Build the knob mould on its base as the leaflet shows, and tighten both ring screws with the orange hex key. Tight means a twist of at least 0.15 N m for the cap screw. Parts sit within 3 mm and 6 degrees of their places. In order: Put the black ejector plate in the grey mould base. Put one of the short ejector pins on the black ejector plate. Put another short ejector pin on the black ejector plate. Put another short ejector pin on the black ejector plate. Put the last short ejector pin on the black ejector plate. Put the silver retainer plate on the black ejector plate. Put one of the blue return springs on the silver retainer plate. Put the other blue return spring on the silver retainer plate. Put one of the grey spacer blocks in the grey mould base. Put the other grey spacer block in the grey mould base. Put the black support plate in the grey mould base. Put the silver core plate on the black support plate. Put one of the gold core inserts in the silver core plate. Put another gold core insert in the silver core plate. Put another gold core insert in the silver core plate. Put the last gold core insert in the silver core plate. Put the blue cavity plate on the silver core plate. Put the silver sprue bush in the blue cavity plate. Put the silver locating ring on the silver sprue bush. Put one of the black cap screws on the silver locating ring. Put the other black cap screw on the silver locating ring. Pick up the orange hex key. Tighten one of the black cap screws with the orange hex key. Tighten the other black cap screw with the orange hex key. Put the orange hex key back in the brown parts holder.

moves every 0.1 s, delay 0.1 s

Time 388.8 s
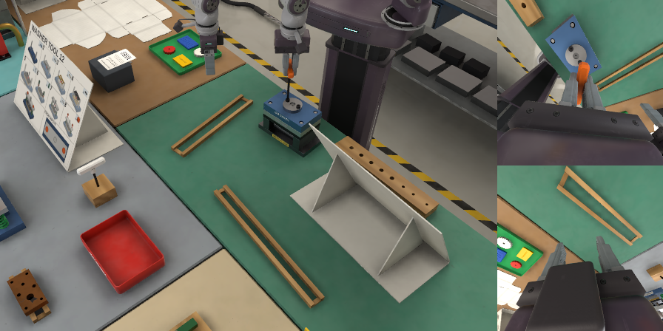C547 R472737576500600500510500401060e499619598 L532720546500600500400500497015e573607561

L501494501
L501494501
L502496501
hold
hold
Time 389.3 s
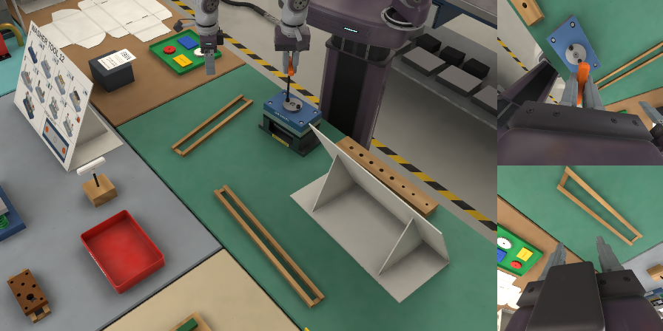C547 R472737576500600500510500401060e499619599 L532718546500600500400500497015e573606561

L503488499500499500500
L507478496500496501500
L520481485500488500500
L534491473500479500500
L540502467500474500500
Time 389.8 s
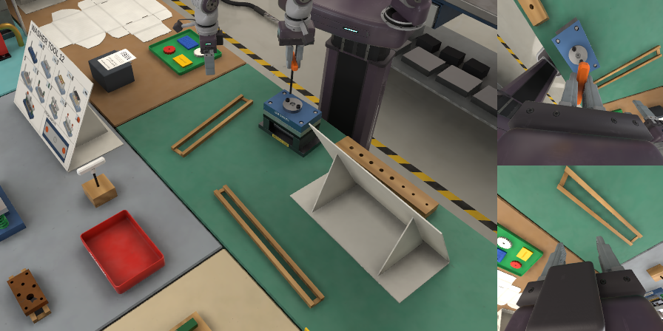C547 R471737576500600500510499401060e499619598 L536712543500600500401500489015e579602561

L540511465500473499500
L539516465499472499500
L538516466499472499500
L539515467499473499500
L540515467499473499500
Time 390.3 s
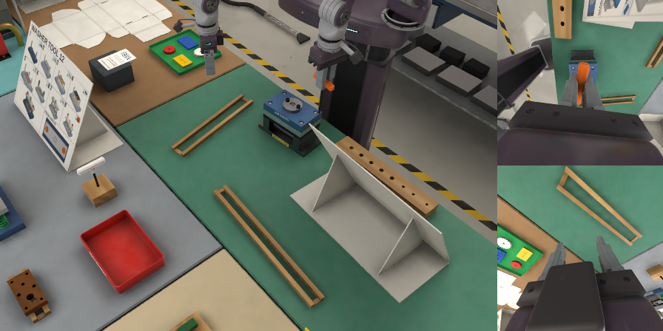C547 R472737576500600500510500401060e499619599 L559718523499600501422500438015e588603548

L543515466499472499500
L544513464499472499500
L544512464499473499500
L543512465499473499500
L542512464499472499500
